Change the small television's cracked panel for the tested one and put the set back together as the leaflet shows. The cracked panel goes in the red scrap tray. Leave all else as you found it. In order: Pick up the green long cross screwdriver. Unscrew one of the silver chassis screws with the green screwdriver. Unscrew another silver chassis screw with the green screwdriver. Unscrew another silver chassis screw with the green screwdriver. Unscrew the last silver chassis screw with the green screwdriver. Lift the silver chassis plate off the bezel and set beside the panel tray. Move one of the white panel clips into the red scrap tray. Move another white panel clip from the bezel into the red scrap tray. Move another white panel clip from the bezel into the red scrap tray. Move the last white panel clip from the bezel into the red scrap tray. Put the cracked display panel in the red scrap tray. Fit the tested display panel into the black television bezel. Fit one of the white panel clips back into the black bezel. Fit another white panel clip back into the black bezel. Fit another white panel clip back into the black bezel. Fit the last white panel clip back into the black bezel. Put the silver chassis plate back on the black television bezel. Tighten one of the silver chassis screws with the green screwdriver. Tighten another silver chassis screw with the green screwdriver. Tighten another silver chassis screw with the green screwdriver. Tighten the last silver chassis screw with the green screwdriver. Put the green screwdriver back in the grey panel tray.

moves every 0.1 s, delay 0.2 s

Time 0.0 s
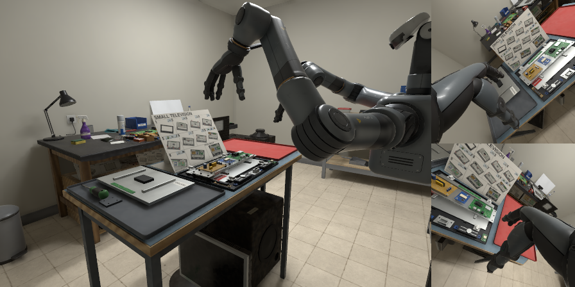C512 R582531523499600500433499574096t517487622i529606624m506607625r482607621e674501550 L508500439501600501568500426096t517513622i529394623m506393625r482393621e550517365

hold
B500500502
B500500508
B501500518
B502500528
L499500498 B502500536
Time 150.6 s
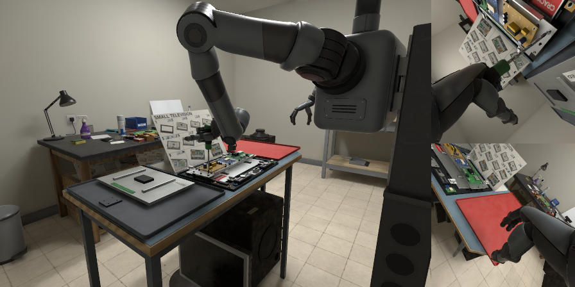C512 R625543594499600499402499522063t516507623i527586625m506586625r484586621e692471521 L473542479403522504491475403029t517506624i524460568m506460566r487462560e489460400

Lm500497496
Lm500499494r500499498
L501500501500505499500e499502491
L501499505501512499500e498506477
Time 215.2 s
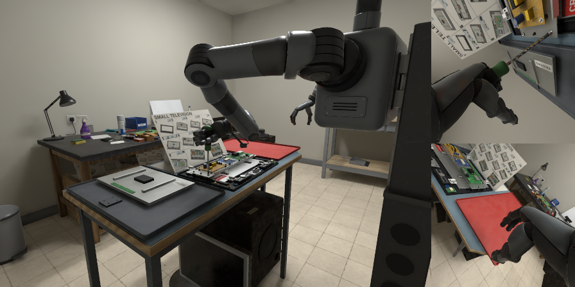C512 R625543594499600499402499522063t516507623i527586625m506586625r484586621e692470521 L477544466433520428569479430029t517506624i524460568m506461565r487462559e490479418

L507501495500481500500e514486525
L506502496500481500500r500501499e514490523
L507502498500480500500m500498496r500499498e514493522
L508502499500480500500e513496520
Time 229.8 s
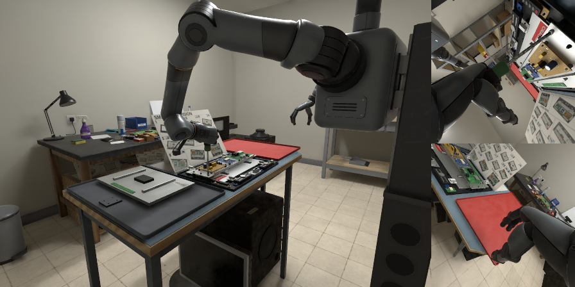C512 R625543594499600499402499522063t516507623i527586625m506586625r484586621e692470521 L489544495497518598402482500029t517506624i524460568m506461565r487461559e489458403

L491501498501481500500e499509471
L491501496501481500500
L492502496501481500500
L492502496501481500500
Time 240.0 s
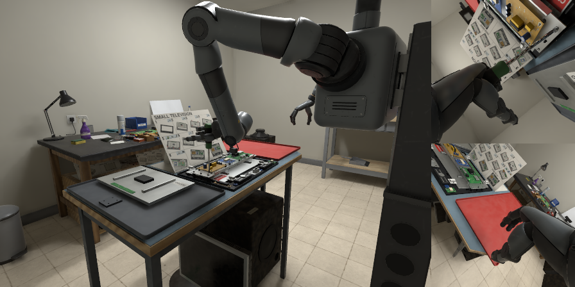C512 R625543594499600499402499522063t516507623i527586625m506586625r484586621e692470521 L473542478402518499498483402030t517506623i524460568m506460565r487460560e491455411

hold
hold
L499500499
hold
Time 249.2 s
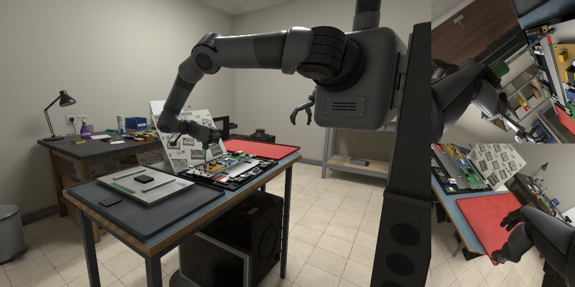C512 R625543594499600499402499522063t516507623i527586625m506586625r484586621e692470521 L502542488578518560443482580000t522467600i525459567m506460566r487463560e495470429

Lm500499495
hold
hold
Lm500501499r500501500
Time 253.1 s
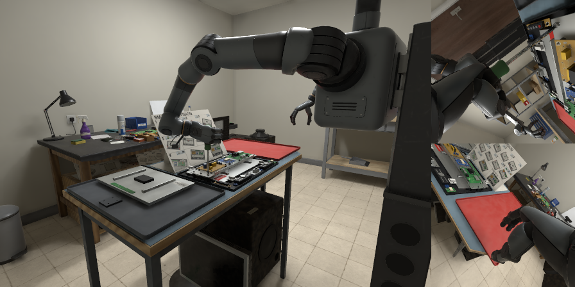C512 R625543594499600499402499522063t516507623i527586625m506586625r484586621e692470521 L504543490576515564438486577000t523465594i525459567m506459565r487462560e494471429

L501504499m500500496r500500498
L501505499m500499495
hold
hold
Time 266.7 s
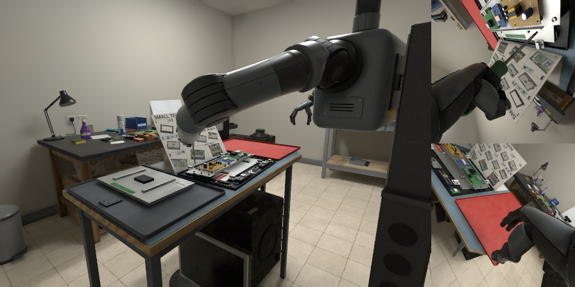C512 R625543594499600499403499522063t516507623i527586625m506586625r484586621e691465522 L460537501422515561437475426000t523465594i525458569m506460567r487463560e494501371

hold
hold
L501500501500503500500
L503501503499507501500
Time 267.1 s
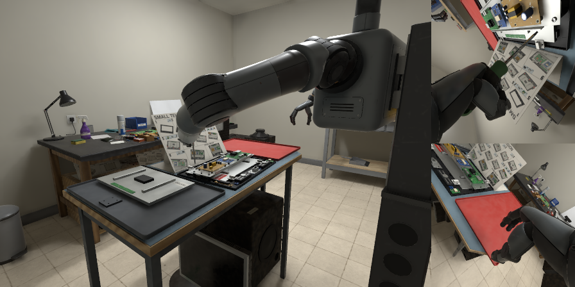C512 R624543594499600499403499523063t516507623i527586625m506586625r484586621e691466522 L460537501422515561437475426000t523465594i525458569m506461567r487463560e494501371

L503502504498511502500
L504501505498514502500
L505502505498516501500
L506502506498518502500
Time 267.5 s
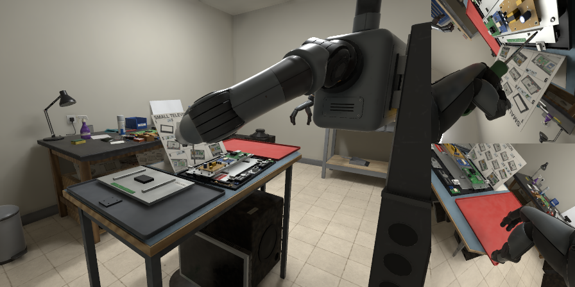C512 R625543594499600499403499523063t516507623i527586625m506586625r484586621e691465522 L461538503430515570429473435000t523465594i525458569m506460567r487463560e498509371

L508502505498518502500
L508501504498517502500
L509502503498517502500
L510503502498518502500
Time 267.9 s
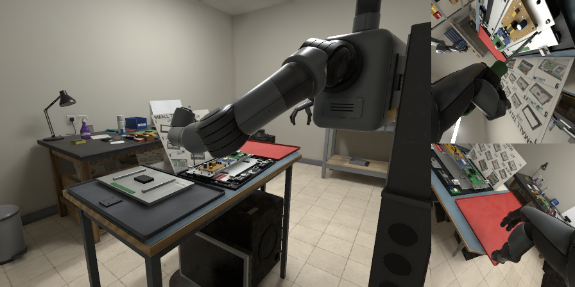C512 R625543594499600499403499522063t516507623i527586625m506586625r484586621e691466522 L465538506450516585415469457000t523465594i525458569m506460567r487463560e501518374

L510503502498518502500
L509503502498517502500
L508503502498517501500
L508502501499517500500
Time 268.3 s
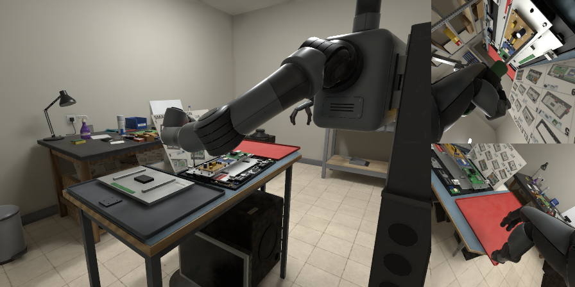C512 R625543594499600499403499523063t516507623i527586625m506586625r484586621e691466522 L470540508474517595408465481000t523465594i525458569m506460567r487463560e499518380

L508501500499518500500
L508501499499518500500
L508501498500518500500
L508502497500518500500
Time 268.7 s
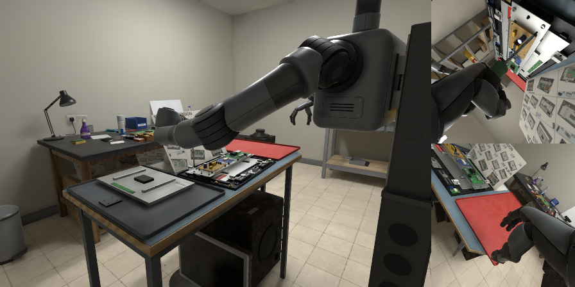C512 R625543594499600499403499523063t516507623i527586625m506586625r484586621e691466522 L475541508500518598407464507000t523465594i525458569m506460567r487463560e497517387

L508501497500517500500
L508501498499517500500
L508502497499518500500
L507501497499518500500
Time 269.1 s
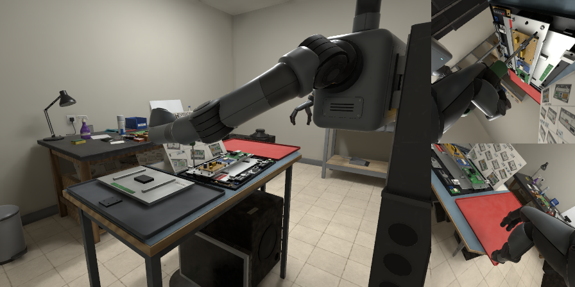C512 R625543594499600499403499523063t516507623i527586625m506586625r484586621e691466522 L479541507526517595412465531000t523465594i525458569m506460567r487463560e495515397

L506501497500518501500
L506501496500518501500
L506501495499517500500
L506501495499515500500
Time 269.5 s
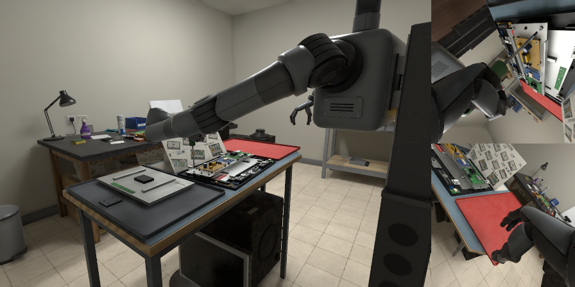C512 R625543594499600499403499523063t516507623i527586625m506586625r484586621e691466522 L483542505551517584424464554000t523465594i525458569m506460567r487463560e494511409

L505501496500513500500
L503502497500510501500
L502501498499506501500
hold
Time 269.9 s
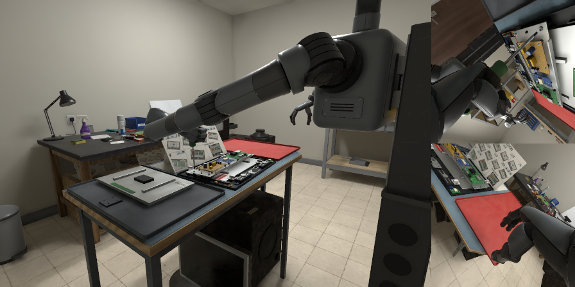C512 R625543594499600499403499523063t516507623i527586625m506586625r484586621e691465522 L486543503568517571437464569000t523465594i525458569m506460567r487463560e496507422

hold
hold
L499501501500496501500e495500488
L499503503500492502500e493502479
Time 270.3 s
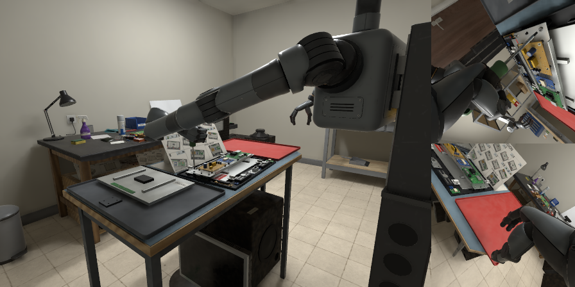C512 R625543594499600499403499523063t516507623i527586625m506586625r484586621e691465522 L487543502571518568440465571000t523465594i525458569m506460567r487463560e497506425

L500503502500493502500
L499502502501495501500
L499503501
L501503500
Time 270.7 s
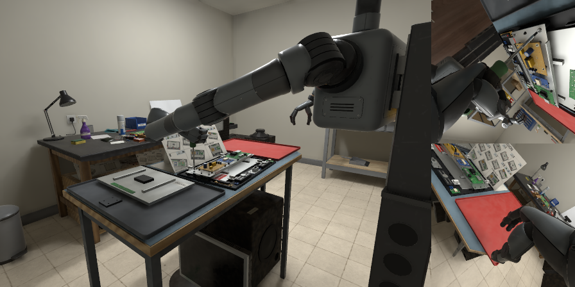C512 R625543594499600499403499523063t516507623i527586625m506586625r484586621e691465522 L486544503564519574435463566000t523465594i525458569m506460567r487463560e495507419

L501503500
L500503500
hold
hold
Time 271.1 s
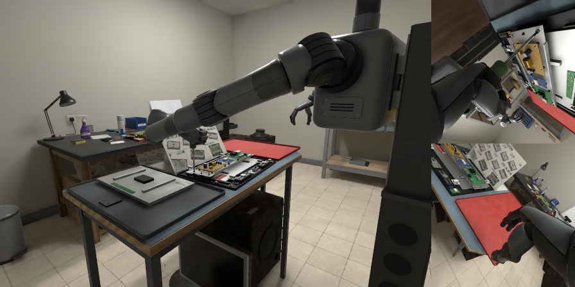C512 R625543594499600499403499522063t516507623i527586625m506586625r484586621e691465522 L486545504563519575434463565000t523465594i525458569m506460567r487463560e495508418

hold
L498502502500494500500
L496502503500488500500
L495501503500484499500
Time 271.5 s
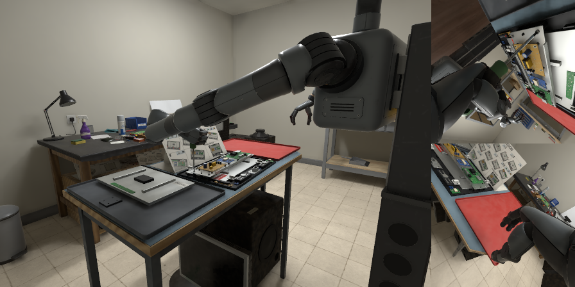C512 R625543594499600499403499523063t516507623i527586625m506586625r484586621e691465522 L486546504562520576433462564000t523465594i525458569m506461567r487464560e495508418

L493500503501482499500
L492501503501481499500
L491501504501481499500
L491501503500481499500
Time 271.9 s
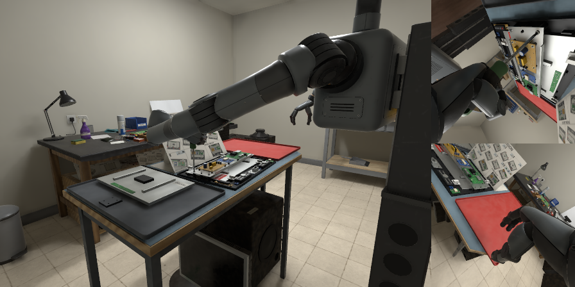C512 R625543594499600499403499523063t516507623i527586625m506586625r484586621e691465522 L483546506542520589420462546000t523465594i525458569m506461567r487464560e494511407

L491502502500481499500
L491502502501480500500
L491502502501480500500
L491502501501481500500
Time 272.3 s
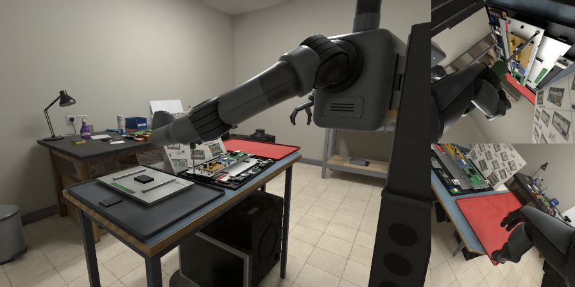C512 R625543594499600499403499523063t516507623i527586625m506586625r484586621e691465522 L478546508515520597410463522000t523465594i525458569m506461567r487464560e494513396

L490502501501481500500
L490502500501480499500
L491502499501480499500
L491501498501481500500
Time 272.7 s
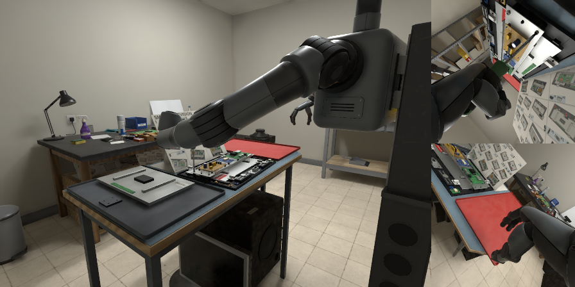C512 R625543594499600499403499522063t516507623i527586625m506586625r484586621e691465522 L473546509487520597407462496000t523465594i525458569m506461567r487464560e496515386

L491501498501481500500
L491501498501481500500
L491500497501481500500
L492500496501481500500
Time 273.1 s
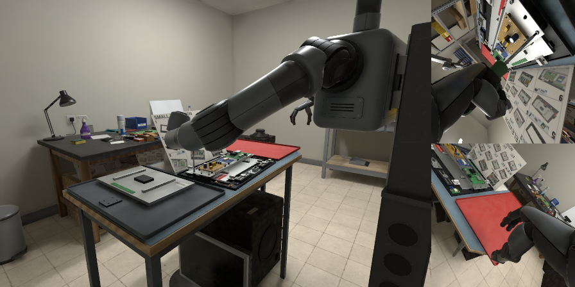C512 R625543594499600499403499522063t516507623i527586625m506586625r484586621e691465522 L468546508460520589412463469000t523465594i525458569m506461567r487464560e498515379

L493501497501481501500
L494501497500482501500
L496501497500484500500
L496500498501485500500
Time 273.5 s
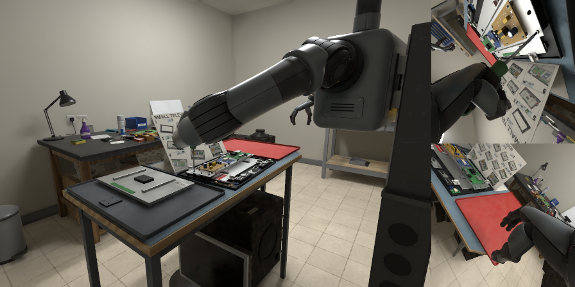C512 R625543594499600499403499522063t516507623i527586625m506586625r484586621e691465522 L463546505436520574425462446000t523465594i525458569m506461567r487464560e497510375

L495500496501485500500e486457513
L494500494501485500500e492472511
L494500494501484500500e494481512
L494500493501482500500
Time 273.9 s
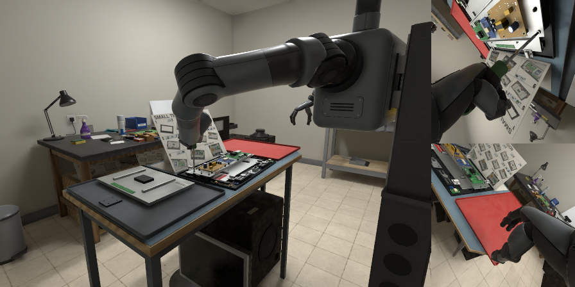C512 R624543594499600499403499523063t516507623i527586625m506586625r484586621e691465522 L461546503421520558439463430000t523465594i525458569m506461567r487464560e489491379

L495501493500481501500
L496501493500481501500
L497501493500481500500
L497502493500480500500
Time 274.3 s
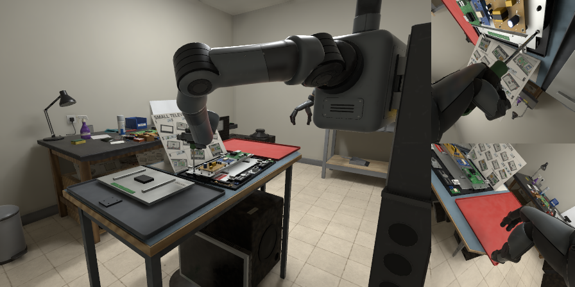C512 R625543594499600499403499523063t516507623i527586625m506586625r484586621e691466522 L458546499409519535460463416000t523465594i525458569m506460567r487464560e487485384

L497502492500480501500
L498502492500481501500
L499502493500481501500
L500502493500481501500e500510521
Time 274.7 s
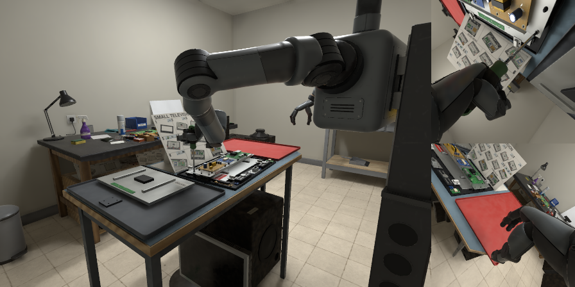C512 R625543594499600499403499523063t516507623i527586625m506586625r484586621e691466522 L456546493402520508485463408000t523465594i525458569m506461567r487464560e487487389

L501502493500481501500e501509521
L501502492500481500500
L502502491500480500500
L503501491500481501500
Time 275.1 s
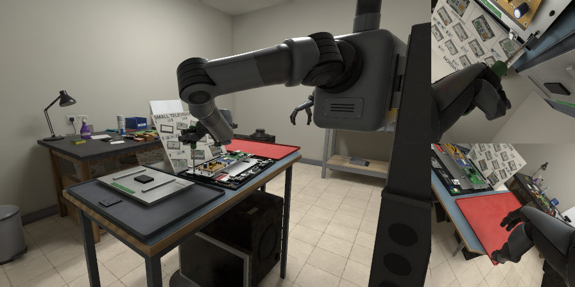C512 R625543594499600499403499523063t516507623i527586625m506586625r484586621e691466522 L456546489404520480512463408000t523465594i525458569m506461567r487464560e487491397

L503502492500481501500
L502502492499481501500
L503502492499481500500
L503502492500481500500
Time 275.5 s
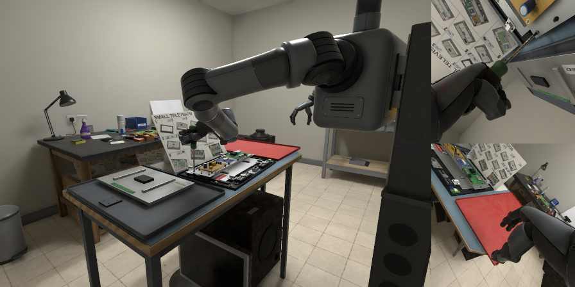C512 R625543594499600499403499523063t516507623i527586625m506586625r484586621e691465522 L458546484414520454537463415000t523465594i525458569m506461567r487464560e488496404

L504503493500481501500
L505503493499481501500e507509521
L505503493499480500500
L506502495499481500500e506499522
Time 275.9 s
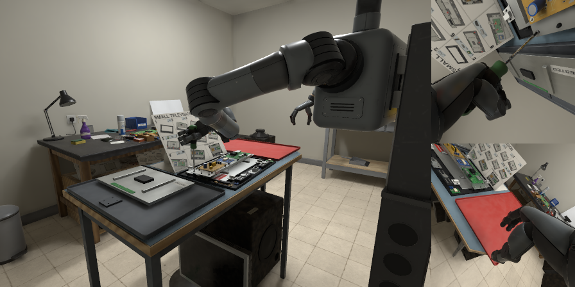C512 R625543594499600499403499523063t516507623i527586625m506586625r484586621e691465522 L460546479430520431560463429000t523465594i525458569m506461567r487464560e490501412

L506502496499484500500e501476526
L504502497499488501500e499467525
L502502498499492501500e501480516
L500502499
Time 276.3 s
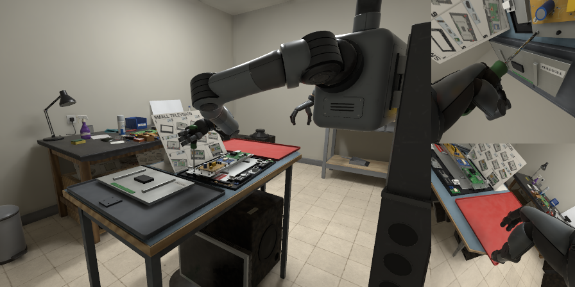C512 R625543594499600499403499523063t516507623i527586625m506586625r484586621e691465522 L464546476450520416576463447000t523465594i525458569m506461567r487464560e492497421

hold
hold
L498498500499502500500
L498494501499505500500
